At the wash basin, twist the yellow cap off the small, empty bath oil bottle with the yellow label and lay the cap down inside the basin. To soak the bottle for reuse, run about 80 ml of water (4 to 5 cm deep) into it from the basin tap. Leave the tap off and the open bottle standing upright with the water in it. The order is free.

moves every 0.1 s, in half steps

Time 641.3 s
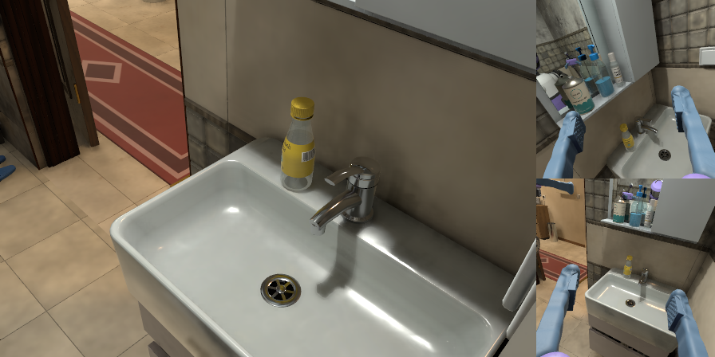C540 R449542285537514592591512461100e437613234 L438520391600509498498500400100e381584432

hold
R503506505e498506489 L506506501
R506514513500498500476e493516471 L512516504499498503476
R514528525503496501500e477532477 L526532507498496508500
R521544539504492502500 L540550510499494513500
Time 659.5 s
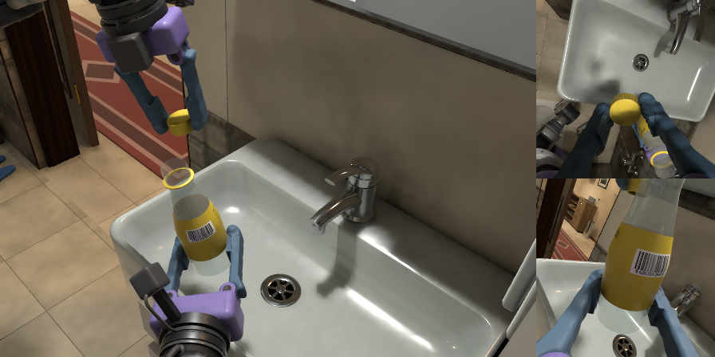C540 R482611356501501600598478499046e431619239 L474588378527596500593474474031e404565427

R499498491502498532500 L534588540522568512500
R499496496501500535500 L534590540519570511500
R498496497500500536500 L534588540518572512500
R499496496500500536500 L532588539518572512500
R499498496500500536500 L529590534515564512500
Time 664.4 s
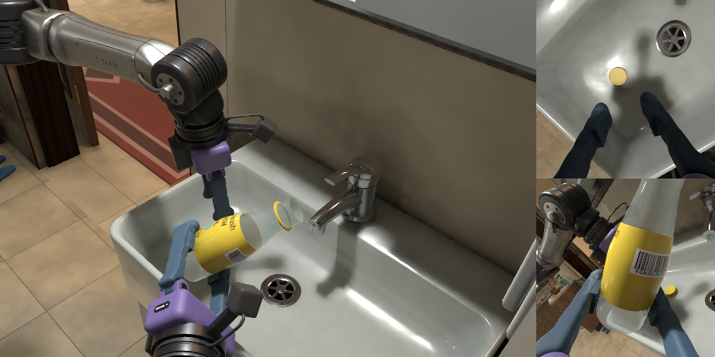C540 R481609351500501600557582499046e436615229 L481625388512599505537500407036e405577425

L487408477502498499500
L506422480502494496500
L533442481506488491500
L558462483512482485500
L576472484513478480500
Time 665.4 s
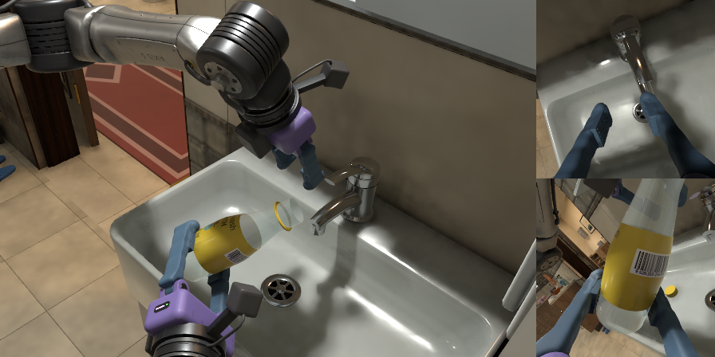C540 R481609351500501600557582499046e436615230 L510604379533590530564502424036e429571409

L563484490511482483500e540496455
L543492493508488487500
L524496496506494491500
L509498499
hold
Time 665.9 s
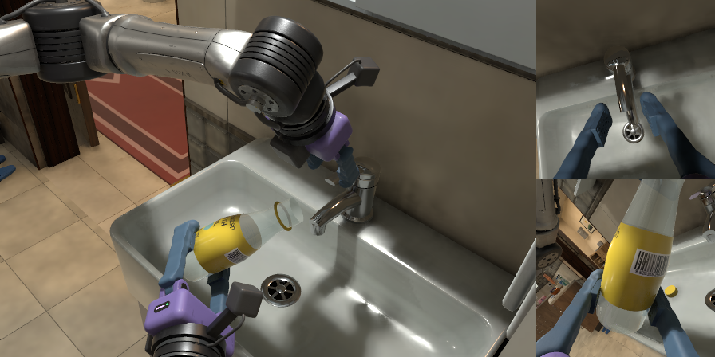C540 R481608351500501600557582499046e436615229 L520601378537584539572500431036e435570401

L500500500499500498500
hold
hold
L504510507
L508520512
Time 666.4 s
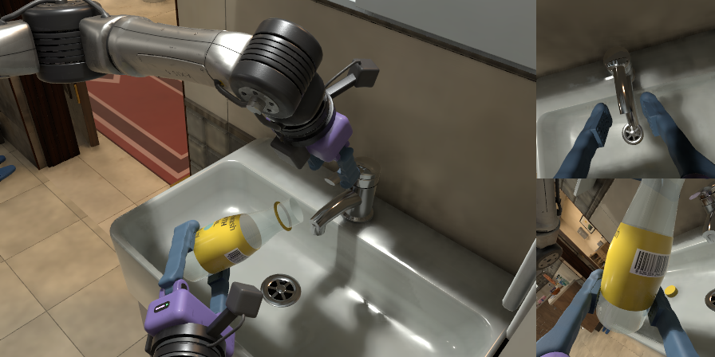C540 R481608351500501600557582499046e436615229 L521603379538584539572500431036e435571402

L512530514
L514532515
L513526513
L508518509
L505508504
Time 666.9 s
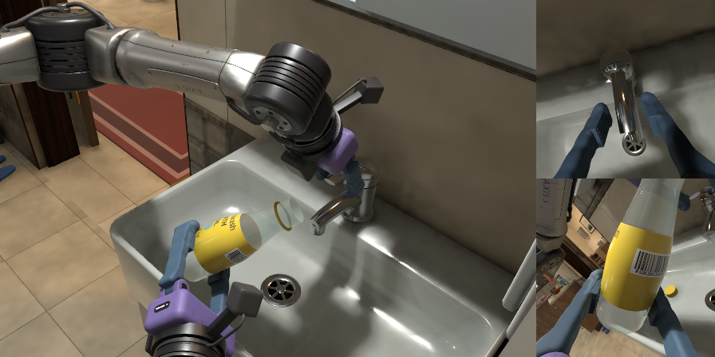C540 R481609351500501600557582499046e436615229 L524609382538584539572500431036e435574401

hold
L500500500
L500500500500500500464
hold
hold
hold
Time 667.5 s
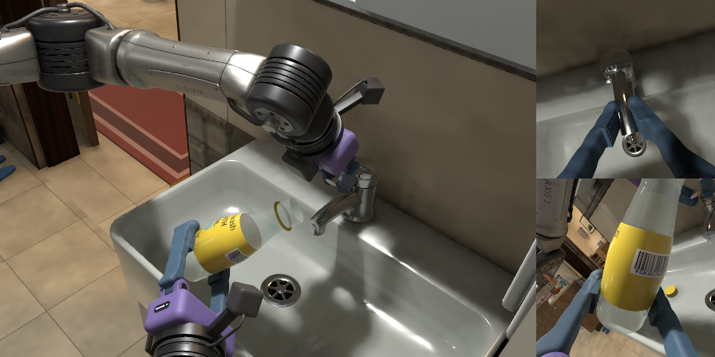C540 R481609351500501600557582499046e436615229 L524609382538584539572500431007e435574401

hold
hold
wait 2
L499496498498500504500
L499494498494500506500
L500494500494500506500
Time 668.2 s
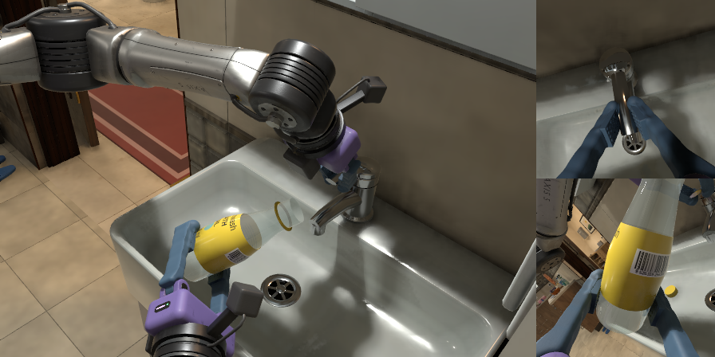C540 R481609351500501600557582499046e436615229 L524609382537585538572500431007e435573401

hold
hold
L499498498500500500540
L499498498500500500540
L499498498500500500540
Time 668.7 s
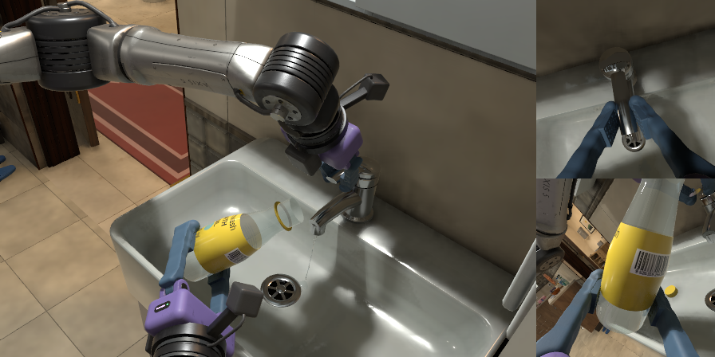C540 R481609351500501600557582499046e436615229 L524609382535587536572500431011e436573400

L500500500500500500533
hold
hold
hold
hold
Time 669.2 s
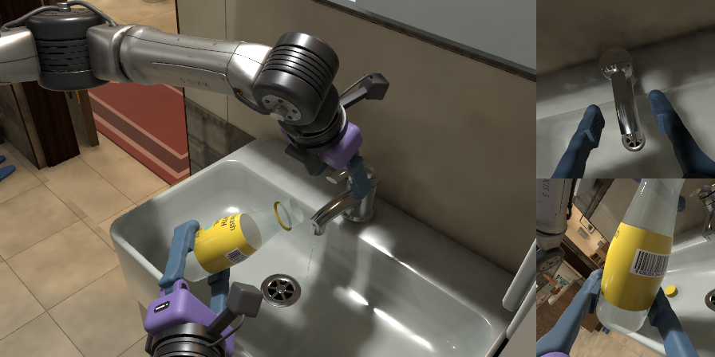C540 R481609351500501600557582499046e436615229 L524609382535586536572500431054e436573400

L500498500
L495490496
L489480490500500500518
L476468485500506500500
L460458476500516500500
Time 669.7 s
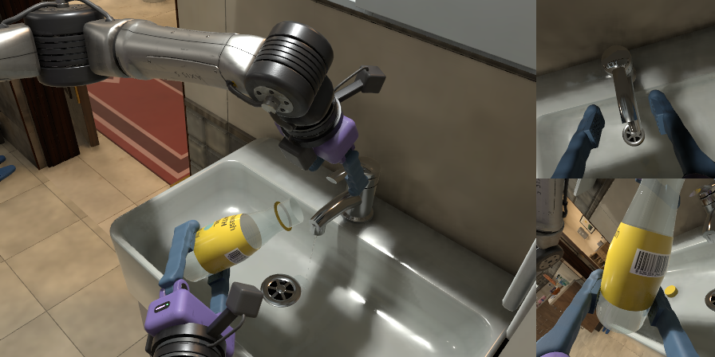C540 R481609351500501600557582499046e436615229 L522605380535586536572500430054e435572402

L439458468500532500500
L422464465500544500500
L412470464499550503500
R501500504 L408470462499554503500
R499500517 L407472460499556503500
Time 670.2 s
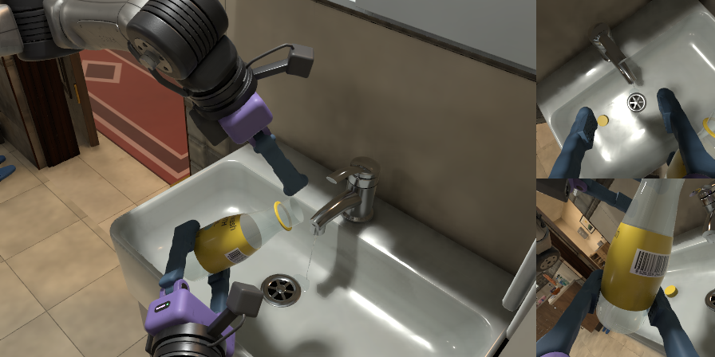C540 R481609351500501600557582499046e436615230 L500594370547586519537500407072e422570416

R500500533 L410476461499554503500
R501500549 L431492468499546503500
R501500557 L457512475499536503500
R501500549 L493536486498520501500
R501500535 L520554494498508501500e499512498
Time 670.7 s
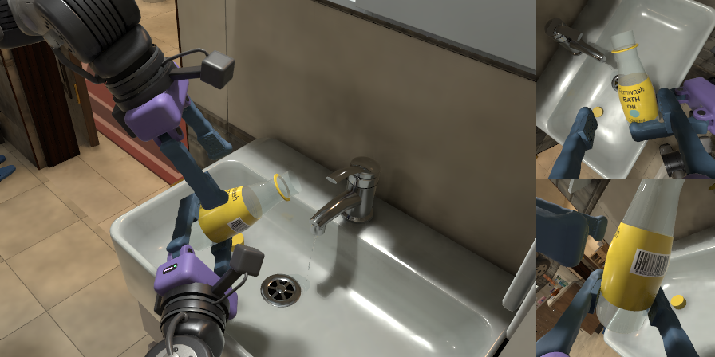C540 R481608363500501600557582500046e436612242 L485593362550586501501500400072e412570423

R502500518 L529556497
L528548499
L519532500
R500500500 L510518501500500500460
L504506499500500500460
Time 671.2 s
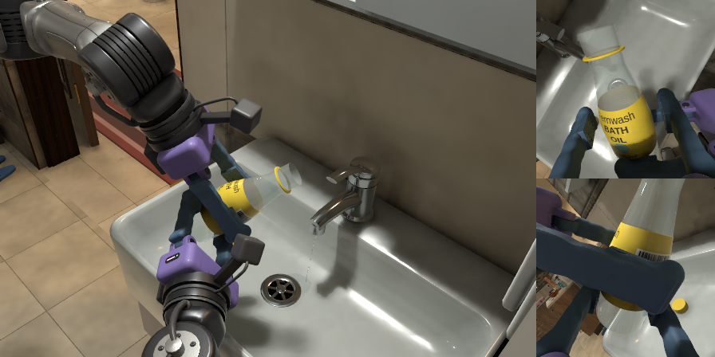C540 R481609366500501600558582499046e436611245 L491606362550587499499500400072e413574422

L500500500500500500460
L500498500500500500460
L500500500500500500460
L500500500500500500490
R500500500501500502528 L500500500500500500490
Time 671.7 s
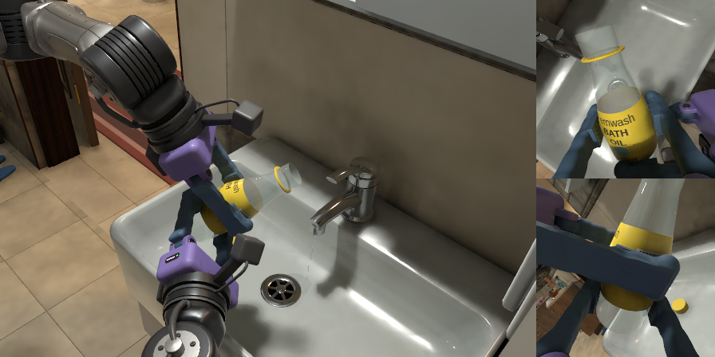C540 R481608366500501600558582499046e436611245 L492606362550587500499500400046e413574422

L500498500500500500490
L500498500
L500500500499500498500
hold
hold
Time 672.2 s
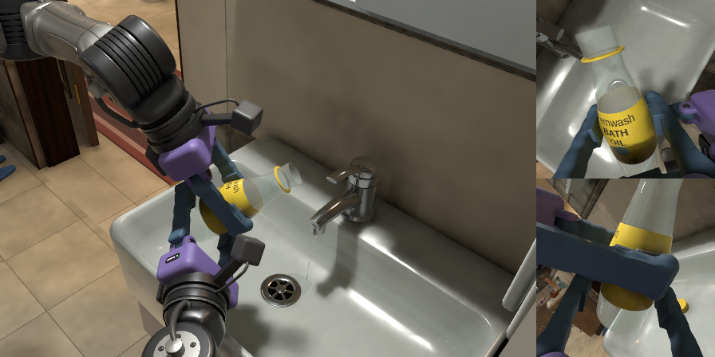C540 R481608366500500600557582499074e435611245 L492606362550587499499500400046e413574422

R501500497
R500500478 L499512503
R499500455 L499528510499500503500
R500500431 L498554518500500507500
R500500416 L498578525501500509500
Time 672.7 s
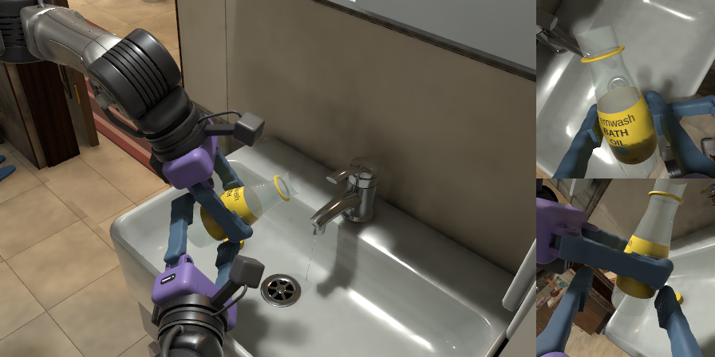C540 R481608357501501600557582499074e436614235 L491612364547588499499500400046e411576422

R500500419 L499592532501500509500
R498500432 L501594535500500507500
R498500456 L506588534501500504500
R500500478 L511580528499500503500
R500500493 L519562521
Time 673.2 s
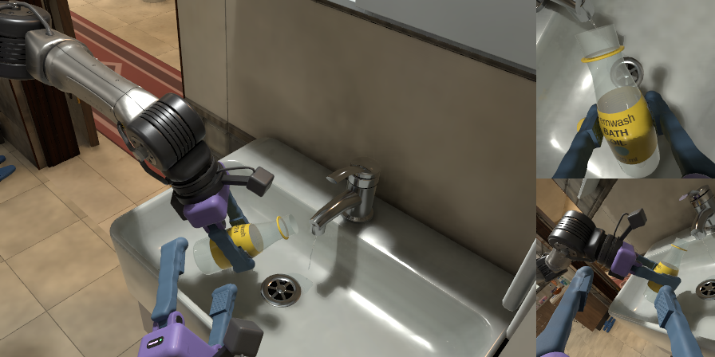C540 R481608341501501600557582499074e436616220 L493637373542591499499500400046e407582423

L523546514e511510491
L528528506
L530512502
L523504499
L516500499
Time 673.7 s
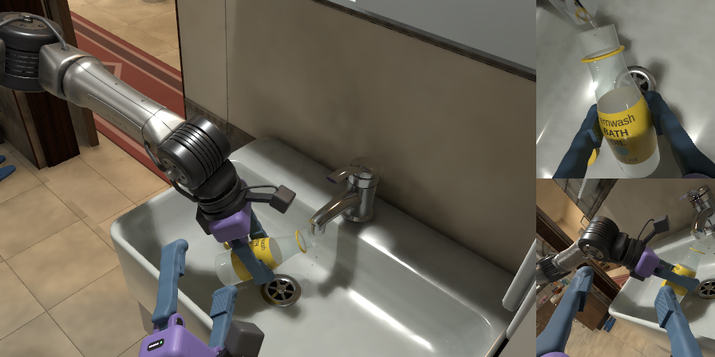C540 R481608341500500600557582499074e435616220 L500644375542591499499499400046e411585420

L507498500
L503498501
hold
hold
hold
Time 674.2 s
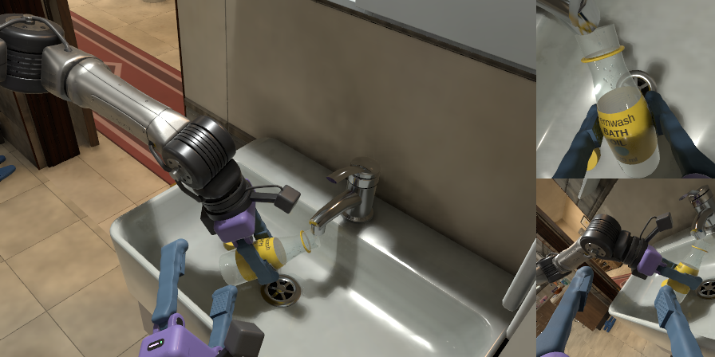C540 R481608341500500600557582499074e435616220 L501644375542591499499499400046e412585420

hold
hold
hold
hold
hold
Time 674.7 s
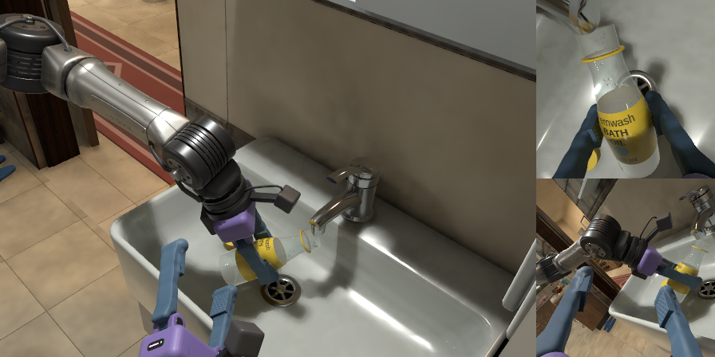C540 R481608341500500600557582499074e435616220 L501644375542591499499499400046e412585420

hold
hold
hold
hold
hold
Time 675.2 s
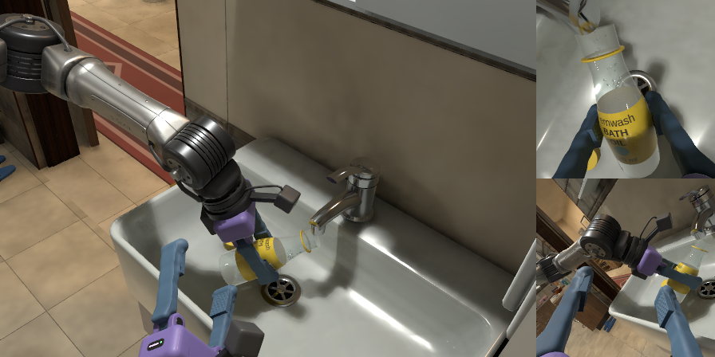C540 R481608341500500600557582499074e435616220 L501644375542591499499499400046e412585420

hold
hold
hold
hold
hold
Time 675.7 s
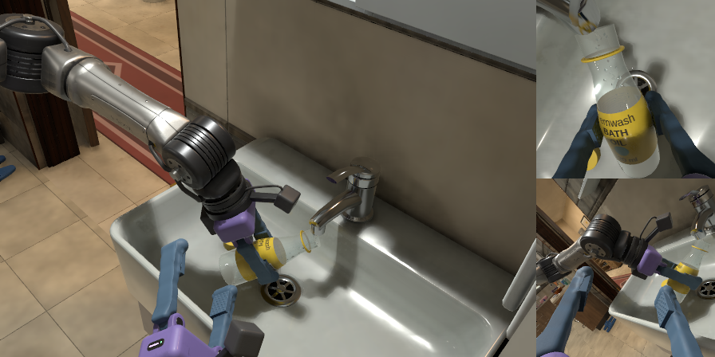C540 R481608341500500600557582499074e435616220 L501644375542591499499499400046e412585420

hold
hold
hold
hold
hold
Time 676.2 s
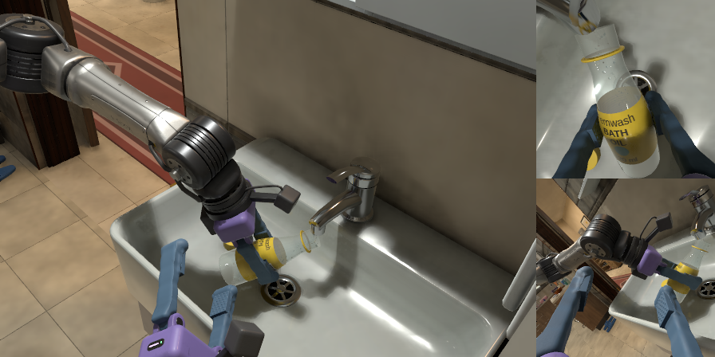C540 R481608341500500600557582499074e435616220 L501644375542591499499499400046e412585420

hold
hold
hold
hold
hold
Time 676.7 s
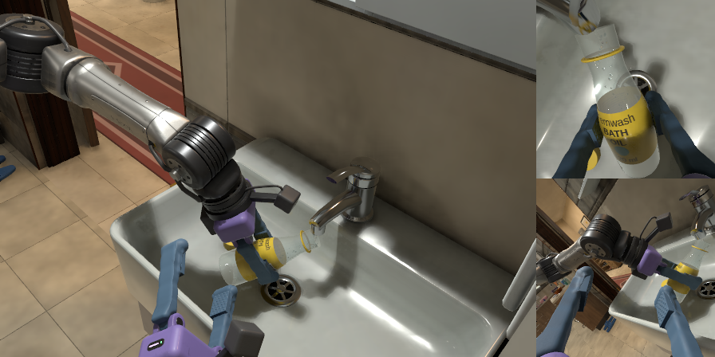C540 R481608341500500600557582499074e435616220 L501644375542591499499499400046e412585420

hold
hold
hold
hold
hold
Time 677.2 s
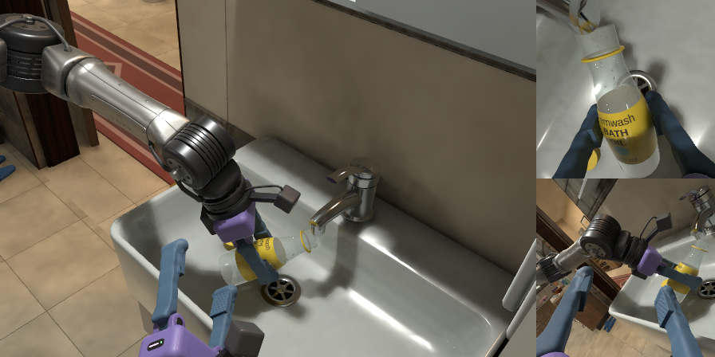C540 R481608341500500600557582499074e435616220 L501644375542591499499499400046e412585420

hold
hold
hold
hold
hold
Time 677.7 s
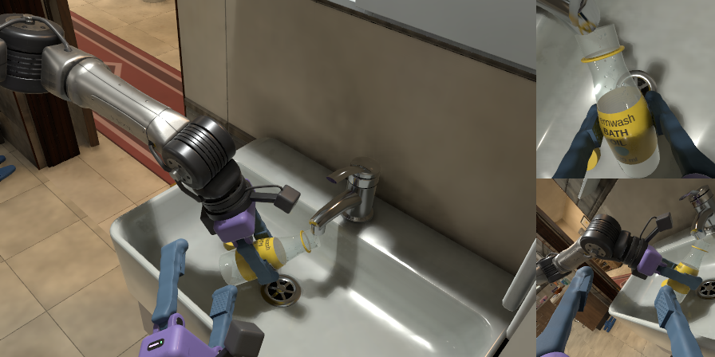C540 R481608341500500600557582499074e435616220 L501644375542591499499499400046e412585420

hold
hold
hold
hold
hold
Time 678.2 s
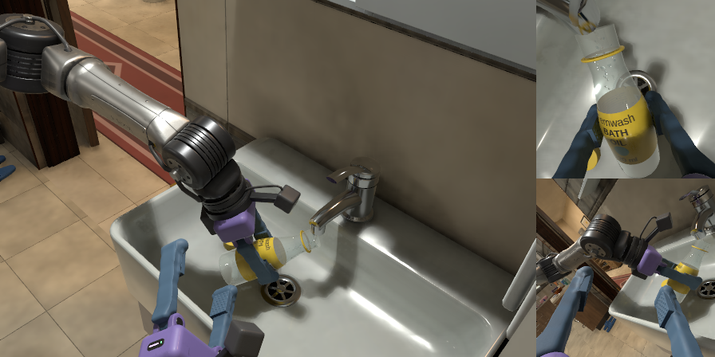C540 R481608341500500600557582499074e435616220 L501644375542591499499499400046e412585420

hold
hold
hold
hold
hold
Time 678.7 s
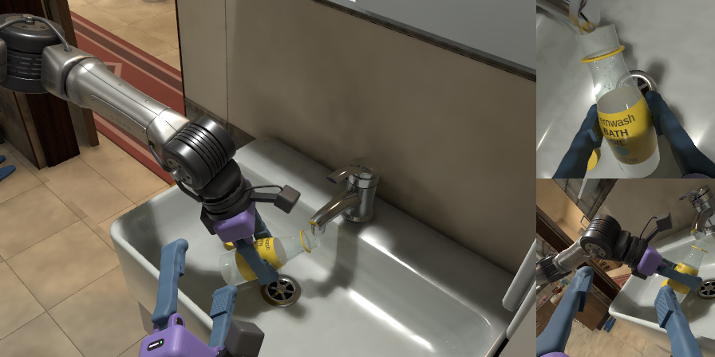C540 R481608341500500600557582499074e435616220 L501644375542591499499499400046e412585420

hold
hold
hold
hold
hold
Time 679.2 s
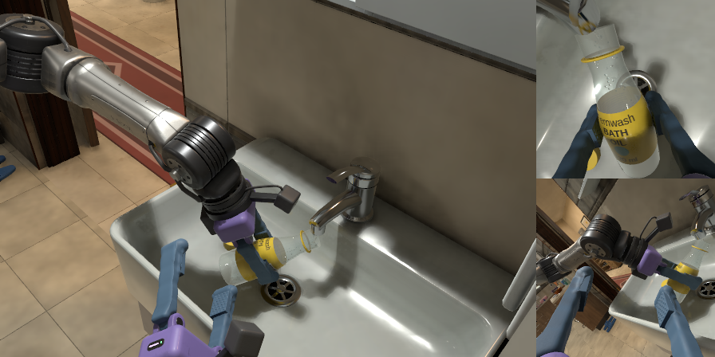C540 R481608341500500600557582499074e435616220 L501644375542591499499499400046e412585420

hold
hold
hold
hold
hold
